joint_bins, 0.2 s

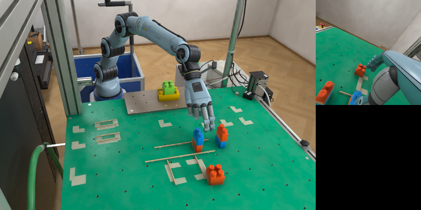R joints -24 30 5 60 -20 45 42, 1071 333 177, 13 15 -98, 99 -12 11, 87, tips 18 3 148, 29 108 149, 7 108 149, -12 48 79, -25 47 71. Camera 1792 -42 815, -78 20 -59, 23 97 3

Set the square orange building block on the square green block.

132 150 122 104 134 132 122 192 128 128 128 128 128 128 128 128 128 128 128 128 128 128 128
